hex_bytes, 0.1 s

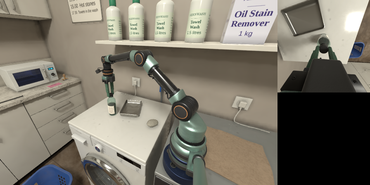R -196 366 703, 0 100 0, -49 0 -87, 30. Camera 537, 0 45 89, 100 0 0

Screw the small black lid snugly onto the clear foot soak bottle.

80580B7F3800800800FFF
